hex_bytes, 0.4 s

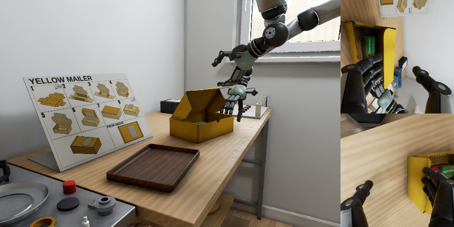R 298 236 1116, -29 90 -31, -65 -42 -63, 106, tips 0 -63 145, 23 61 146, 0 60 147, -23 65 145. L 191 32 924, -60 53 61, -35 -85 39, 66, tips 0 43 145, 23 -41 147, 0 -41 147, -23 -41 147. Base. Camera 1138, 0 20 98, 100 1 0

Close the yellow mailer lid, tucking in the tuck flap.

8048128038008008002948008008008008008008008008008008008008199859FCB227C481A7A8800800800800800800800800800800800800800800800
